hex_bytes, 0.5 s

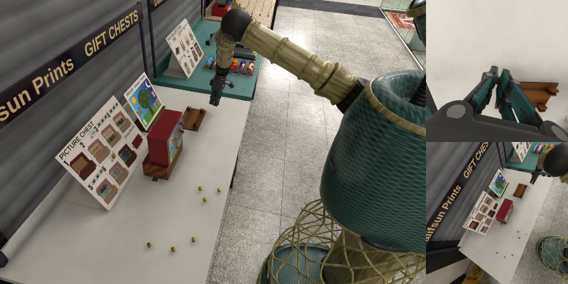R 57 921 1400, -16 98 -9, -39 -15 -91, 9. Base. Camera 987, 3 66 75, 100 -5 0

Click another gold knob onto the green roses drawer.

8B7BF17F55965F5ADCFED800800800
